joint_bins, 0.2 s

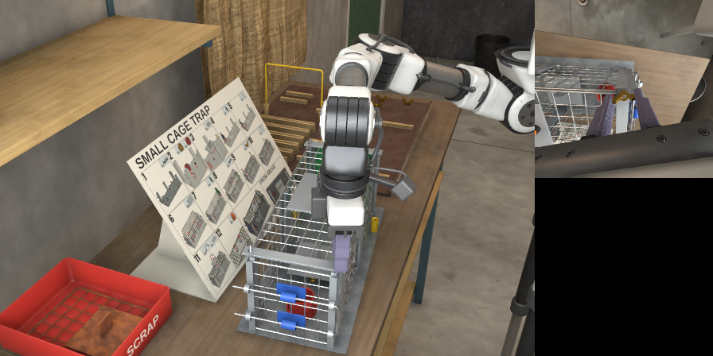R joints -31 110 -91 73 -70 95 83, 453 560 180, 0 0 -100, -37 93 0, 31. Torso joints 576. Base. Camera 265 1237 732, 35 -78 -51, -92 -40 -2

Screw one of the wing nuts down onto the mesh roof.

128 130 125 128 131 126 165 0 128 128 128 128
